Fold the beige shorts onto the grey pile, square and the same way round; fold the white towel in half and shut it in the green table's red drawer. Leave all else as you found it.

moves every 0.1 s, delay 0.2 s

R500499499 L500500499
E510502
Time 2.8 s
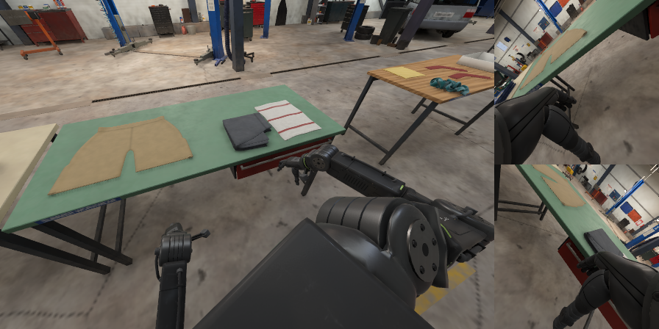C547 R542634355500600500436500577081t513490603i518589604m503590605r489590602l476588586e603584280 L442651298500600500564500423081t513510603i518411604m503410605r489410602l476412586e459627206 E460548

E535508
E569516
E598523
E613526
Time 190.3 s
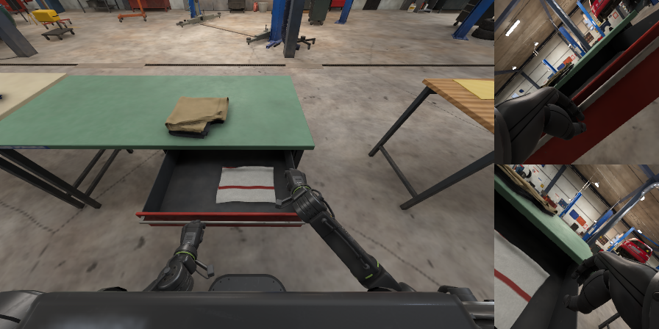C551 R539636336500591540501460591030t513518604i518560605m504561605r489560602l477562592e586618239 L458653296500591542500542409001t513468604i518453605m503457604r490453602l477451592e406607204 E500552

L500500527502500500500m500494502e502511522
L500500531m500493503e502512525
L500500535503500500500e503512528
L500500537m500493503
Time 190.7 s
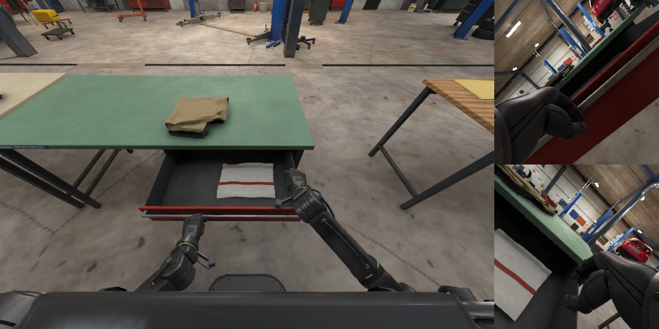C551 R539636336500591540501460591030t513518604i518560605m504561605r489560602l477562592e586618239 L458653303500590543500543410001t513468605i518453605m504456604r490453602l477451592e407611209 E500552

L500500539503500500500m500493503
L500499540503500500500m499493502
L500499541503500500500m499493502
L500499541503500500500
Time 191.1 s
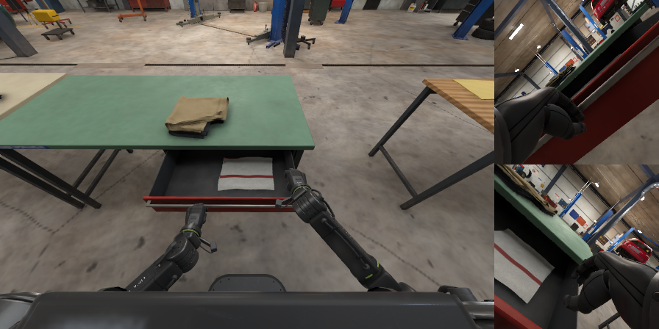C551 R539636336500591540501460591030t513518604i518560605m504561605r489560602l477562592e586618239 L458653314500589545500545411002t513468605i518453605m504454605r490453602l477451592e409614218 E500552

L500499541503500500500
L500499540503500500500m500492502
L500499540503501500500e506506533
L500499540503501500500e506505533
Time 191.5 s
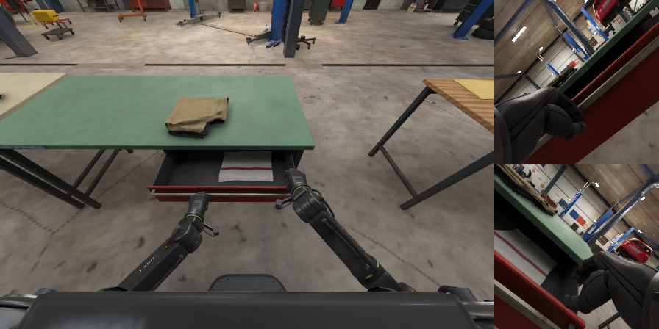C551 R539636336500591540501460591030t513518604i518560605m504561605r489560602l477562592e586618239 L458653327500588548500548412002t513468605i518453605m503454605r490453602l477451592e412618227 E500552

L500499540503500500500e507504533
L500499540503500500500
L500499539503500500500
L500499539
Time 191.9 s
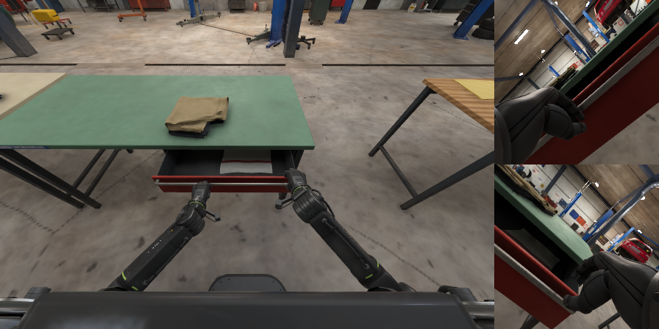C551 R539636336500591540501460591030t513518604i518560605m504561605r489560602l477562592e586617239 L458653339501586551500551414003t513468605i518453605m503453605r490453602l477451592e414619237 E500552

R500500499 L500499537503500500500m499494503
L500499536
L500499534503500500500
L499499533m500495502
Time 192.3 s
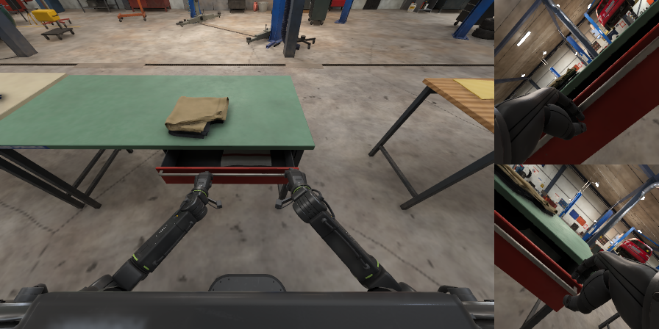C551 R539636336500591540501460591030t513518604i518560605m504561605r489560602l477562592e586618239 L458653351500585553500553415003t513468605i518453605m503452606r490453602l477451592e418620246 E500552

L499499530502500500500m500496501
L499499528502500500500
L500499524
L500499521502500500500
